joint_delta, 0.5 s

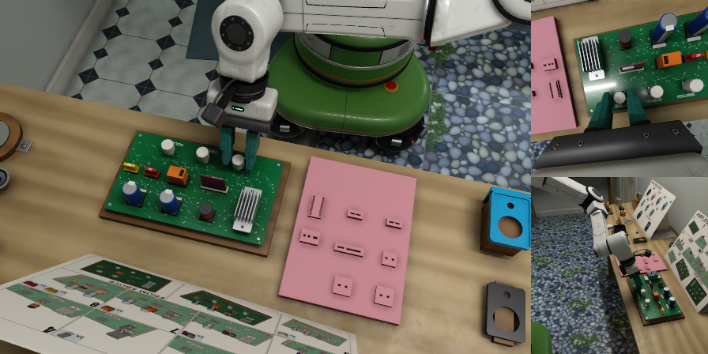R joints -30 60 122 115 153 80 -97, 735 -210 836, 36 -3 -93, -9 -100 0, 28. Torso joints 517. Camera 1109 -104 1499, -46 -8 -89, -15 99 -1

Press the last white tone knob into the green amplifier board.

R492521476555474542498500
